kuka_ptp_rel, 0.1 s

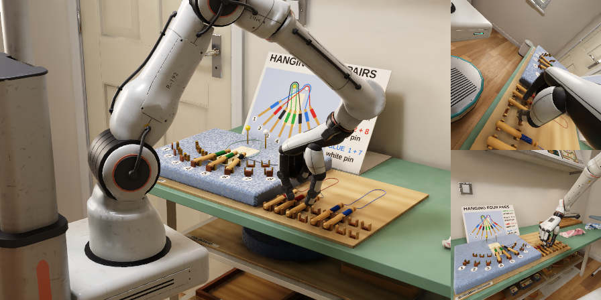R joints 17 25 104 9 88 -161, 517 -21 56, -1 2 -100, -20 98 3, 14, tips 21 41 177, 21 92 179, 9 62 105, -14 57 94, -30 56 84. Torso joints 453. Camera -602 -1124 713, 60 73 -33, 78 -63 0

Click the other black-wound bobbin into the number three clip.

GRIP(14.6)
